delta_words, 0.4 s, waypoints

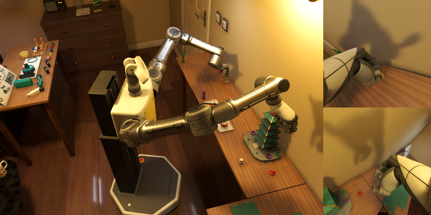R 487 873 769, 10 99 8, 63 0 -78, 27, tips 15 29 134, 25 72 135, 7 73 135, -11 44 71. L 400 1157 1536, 19 97 -12, -51 0 -86, 10, tips 16 -37 134, 26 -63 135, 6 -64 135, -11 -43 66. Base. Camera 1995, -5 68 73, 100 8 0

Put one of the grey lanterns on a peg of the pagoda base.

R right 1 down 1 near 1 open 1t500499500i500501501m500500500r500500500 L right 5 up 7 near 94 tipaway 0 close 10t500488496i499506498m500506498r500498495 B500500500
